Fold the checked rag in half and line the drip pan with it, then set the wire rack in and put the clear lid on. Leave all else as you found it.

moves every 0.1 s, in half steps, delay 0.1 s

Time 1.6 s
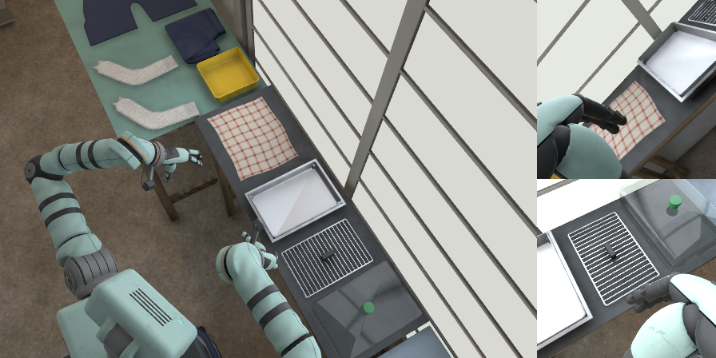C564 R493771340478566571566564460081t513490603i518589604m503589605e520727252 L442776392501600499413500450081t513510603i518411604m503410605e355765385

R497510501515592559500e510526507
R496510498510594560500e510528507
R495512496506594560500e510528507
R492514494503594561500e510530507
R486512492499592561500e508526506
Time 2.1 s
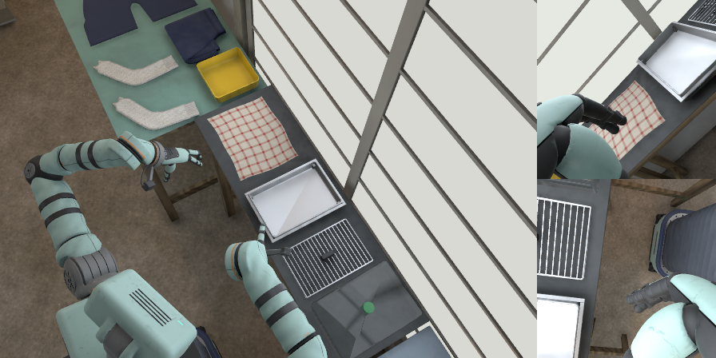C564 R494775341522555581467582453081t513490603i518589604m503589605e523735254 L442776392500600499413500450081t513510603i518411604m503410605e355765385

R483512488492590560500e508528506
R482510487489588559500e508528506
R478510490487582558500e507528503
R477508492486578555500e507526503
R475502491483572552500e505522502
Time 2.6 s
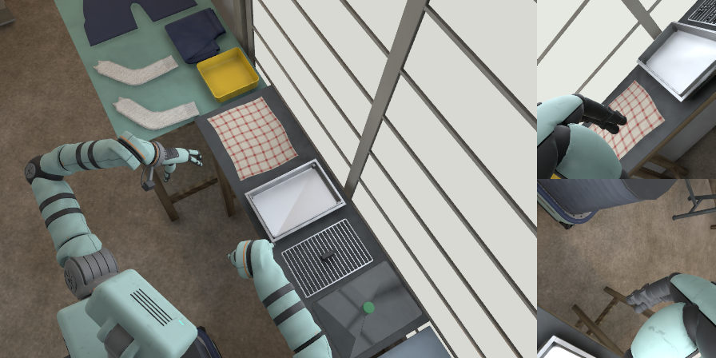C564 R490779338539580546410543504081t513490603i518589604m503589605e525741255 L442776392501600499413500450081t513510603i518411604m503410605e355764385

R477504492480566548500e507526503
R478496495482560545500e504520502
R478498495482552540500e505522502
R480494495483546536500e504516502
R484496497486538531500
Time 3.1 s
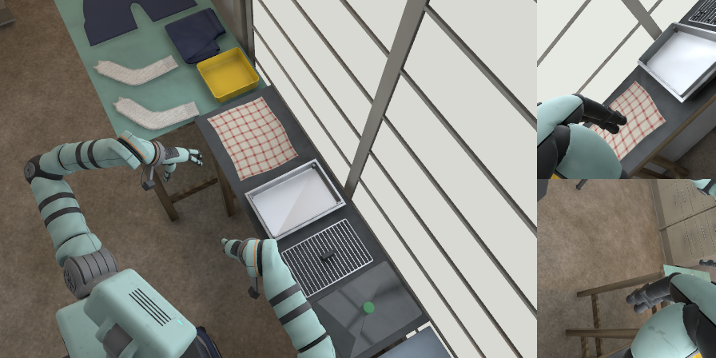C564 R484781335521597515413511549081t513490603i518589604m503589605e526745255 L442776392501600499413500450081t513510603i518411604m503410605e355764385

R487492499489530524500
R488494497489522519500
R493494497492516514500
hold
R499498497
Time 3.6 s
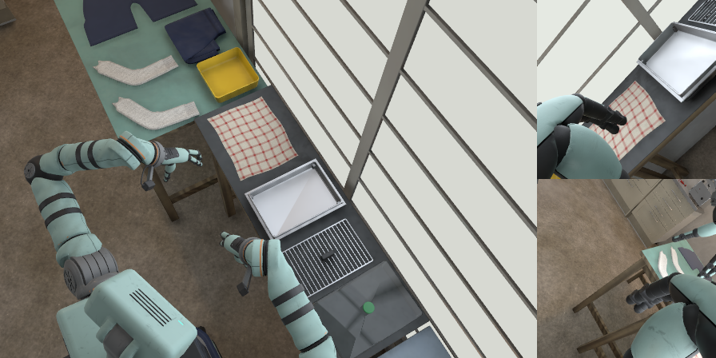C564 R480780335500600500429500570081t513490603i518589604m503589605e527749255 L442776392501600499413500450081t513510603i518411604m503410605e355765385

hold
hold
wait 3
R498494495
hold
hold
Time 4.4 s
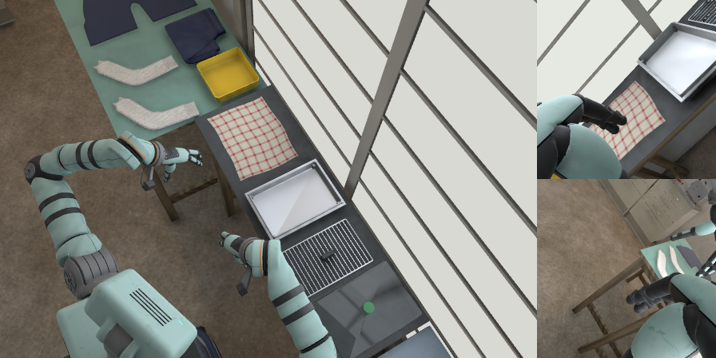C564 R480780334501600500429500570081t513490603i518589604m503589605e527748255 L442776392501600499413500450081t513510603i518411604m503410605e355765385

hold
B501503499
B504510496
B508520491
B512529487
B516538484
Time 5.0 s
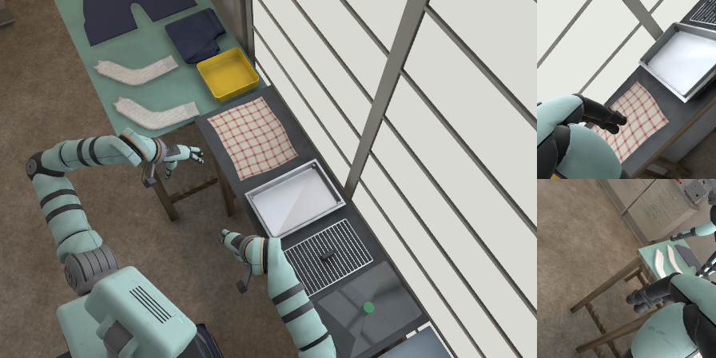C564 R480780337500600500430500571081t513490603i518589604m503589605e526748258 L443776395501600499412500452081t513510603i518411604m503410605e356765390

B519546481
B522552478
B524556476
B525559474
B526561474
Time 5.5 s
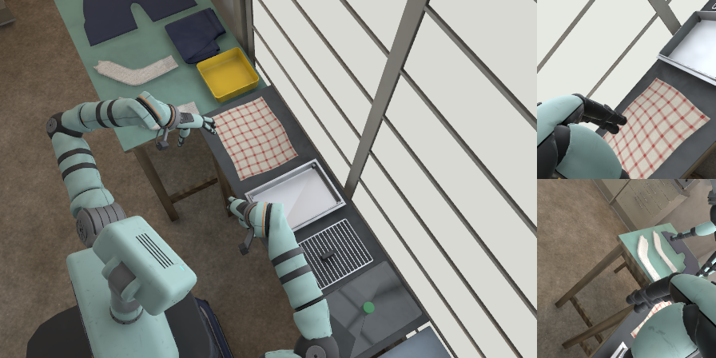C564 R483780360501600500436500577081t513490603i518589604m503589605e523748277 L450776421500600499409500458081t513510603i518411604m503410605e363765421

B526561474
B525558475
B523555477
B521550479
B518543481
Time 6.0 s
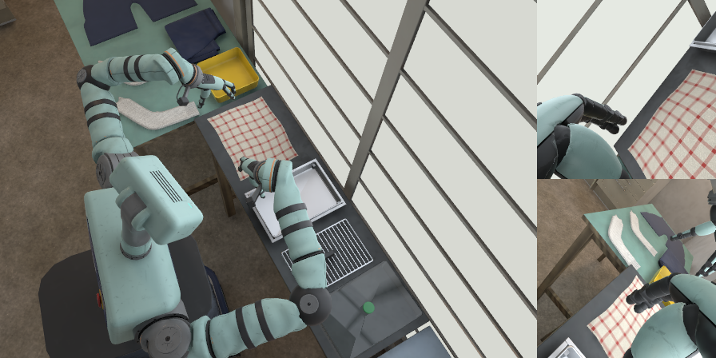C564 R489780388500600500443501582081t513490603i518589604m503589605e521748300 L463776451500600499405500467081t513510603i518411604m503410605e376764460

B515535484
B511527488
B507517493
B503508497
hold
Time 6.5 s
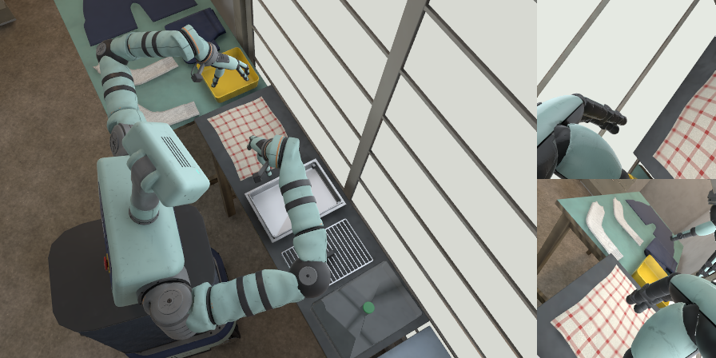C564 R494780402500600499448501585081t513490603i518589604m503589605e521748312 L471777467500600498404500473081t513510603i518411604m503410605e384764480

hold
hold
hold
R496504509t500502501i500498501m500498500 L504506500500508500500t500498501i500502501m500502500
R491510511t500507501i500493501m500492500 L511510496500514500500t500493501i500507501m500508500
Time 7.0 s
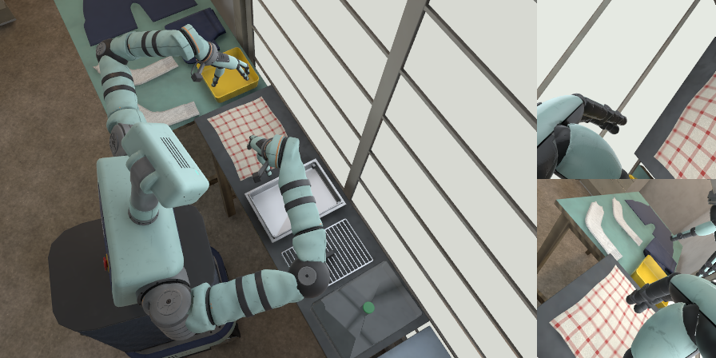C564 R494780402500600500448500585081t513490603i518589604m503589605e520749314 L471776467500600499404500474081t513510603i518411604m503410605e385765481

R487512514500502500500t500509501i500490501m500493500 L514514493500518500500t500490501i500510501m500507500
R486514516t500509502i500494501 L516516490500522500500t500491502i500506501
R485516519t500501500i500500499 L518520490501524498500t500499500i500500499
R484520521t500502500i500499500m500499500 L519522491501526498500t500498500i500501500m500501500
R480522524502502501500t500511501i500492501m500495500 L522522490500528500500t500489500i500508500m500505500
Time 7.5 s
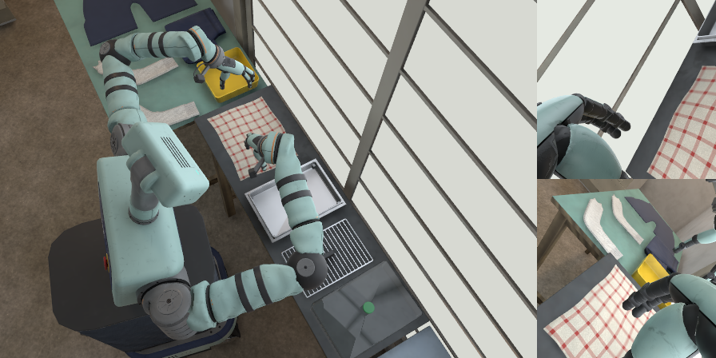C564 R491784407500600499449501586070t513499605i518580606m503582605e519750318 L475781466500600499400500491069t513501605i518420606m503418605e386766481

R480522524502504501500t500499499i500498500m500498500 L524524491500530500500t500501499i500502500m500502500
R481524527t500501500i500499500m500499500 L524524491500530500500t500498500i500502500m500502500
R479524528501502498500t500512500i500492500m500495500 L525524489501532498500t500504499i500498500m500502500
R476524529t500501500i500499500m500499500 L525526487499534497500
R478524529t500510500i500493500m500495500 L525528487498534499500
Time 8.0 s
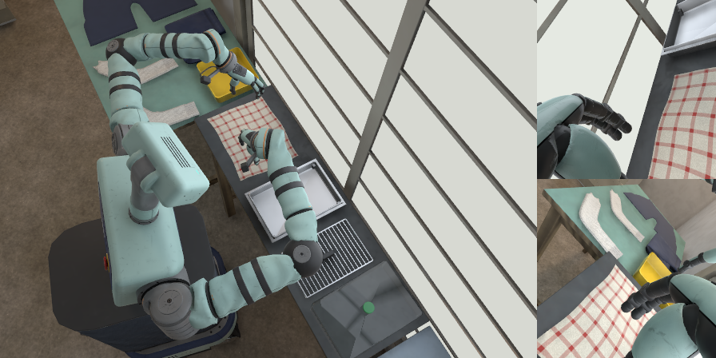C564 R486792415500600499450501587059t513505605i518575606m504579605e517754326 L482789464499600499402500520063t513497605i518423606m504421605e391766483

R479524528502502501500t500492499i500506499m500501500 L525528487500534500500
R481524527502504501500t500493499i500505499m500501500 L525526487501534498500
R480526526 L525526487501534498500
R479526528i500502500 L525526489500532500500e541488506
R479526528501502498500 L524524491498532499500e542512508
